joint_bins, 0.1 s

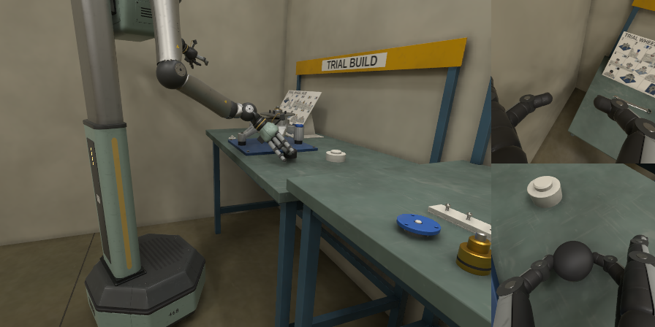R joints -13 17 -8 84 39 -39 124, 450 -496 824, 46 -60 -65, -79 -62 1, 47, tips 0 -34 145, 23 85 142, 0 31 146, -23 88 140. L joints 45 84 -58 122 -24 -39 -167, 613 398 1202, 85 4 -53, 5 -100 0, 54, tips 0 37 133, 23 -102 129, 0 -35 135, -23 -101 131. Torso joints 932. Base. Camera -411 -1226 1088, 63 73 -28, 76 -65 1

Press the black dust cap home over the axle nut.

121 135 127 139 120 128 129 65 128 128 128 128 128 128 128 127 128 128 128 128 128 128 128 128 128 128 128 108 128 128 128 128 128 128 128 128 128 128 128 128 128 128 128 128
